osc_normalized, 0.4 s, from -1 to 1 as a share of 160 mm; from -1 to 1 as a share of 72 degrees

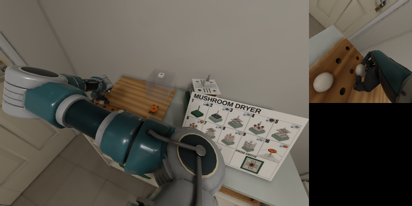R 593 -459 74, 0 -24 -97, 100 -1 0, 22, tips 16 21 107, 17 72 108, 6 44 67, -10 40 60, -21 40 54. Base. Head -68 45. Camera 85 -79 613, 26 -65 -71, -93 -37 0

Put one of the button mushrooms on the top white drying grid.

[-0.022, -0.013, 0.014, 0.000, 0.000, 0.000, 0.62, 0.000, 0.000, 0.000, 0.000, 0.000, 0.000, 0.000, 0.000, 0.000, 0.000, 0.000, 0.000, 0.000, 0.000, 0.000, 0.000, 0.000, 0.000, 0.000, 0.000]
